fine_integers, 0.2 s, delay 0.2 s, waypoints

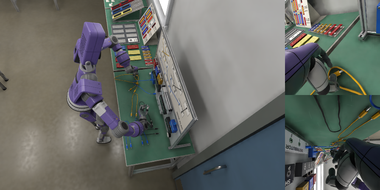R 457 -151 146, 52 76 39, -32 60 -73, 6, tips 18 32 106, 18 62 107, 6 44 74, -10 41 66. L 438 276 20, 12 -6 -99, -50 -87 -1, 9, tips 17 -30 106, 18 -65 108, 6 -43 74, -10 -40 66. Base. Camera 153 -886 1576, 17 50 -85, 98 -19 8
45654,-15065,14619,-9453,6849,390,626,1771,3160,10623,1791,6218,10734,605,4354,7430,-1009,4059,6597,43761,27552,2022,29996,-8048,2054,946,1749,-2965,10621,1801,-6473,10799,617,-4348,7400,-992,-4014,6627,0,0,0

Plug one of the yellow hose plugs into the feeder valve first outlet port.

45651,-15057,14613,-9503,6768,386,659,1738,3093,10666,1846,6283,10767,609,4380,7494,-1009,4076,6621,43641,27653,2023,29950,-8209,2043,920,1747,-2943,10696,1799,-6477,10795,613,-4356,7399,-993,-3986,6657,-29,25,12
